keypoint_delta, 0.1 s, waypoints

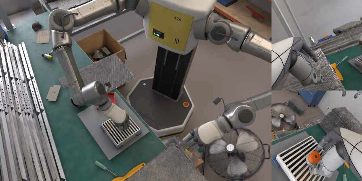R -49 953 479, 0 100 0, 86 1 -51, 25, tips 14 22 134, 17 80 136, 7 47 80, -11 43 72. L 203 808 330, -52 85 -7, 70 47 54, 23, tips 14 -23 134, 16 -78 135, 7 -47 80, -11 -43 72. Base. Camera 1026, 2 82 58, 100 -2 0

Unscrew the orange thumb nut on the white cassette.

R500502500506501498498501502t501503500i500496500m499500501r500500500 L501500500502501504496497498t500500500i500500500m500500500r500500500 B501500500
